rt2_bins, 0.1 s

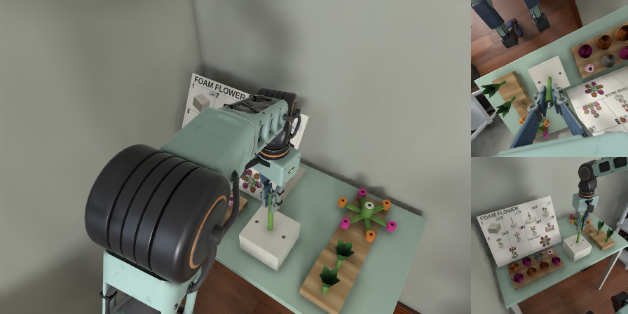R 476 65 201, 0 0 -100, 16 99 0, 12. Base. Camera 84 -157 842, 53 43 -73, 58 -81 -6

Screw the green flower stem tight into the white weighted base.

0 128 128 128 128 128 87 255 128 128 128
